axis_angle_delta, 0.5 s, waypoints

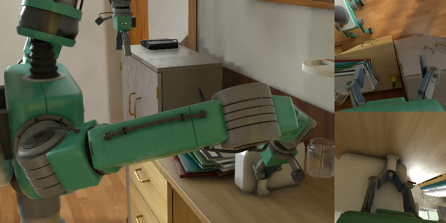R 571 -118 59, 0 58 -82, -100 0 0, 14. L 363 546 285, 0 0 -100, 0 100 0, 116. Base. Camera -36 -1145 592, 30 91 -29, 95 -32 -1

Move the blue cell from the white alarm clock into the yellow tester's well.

right position: -0.6 -0.1 4.5; rotation: -0.57 0.81 0.18 0.1; gripper: 0.1
left position: 0.0 0.0 0.0; rotation: 0.91 -0.38 0.17 0.1
base: 0.0 0.0 0.0
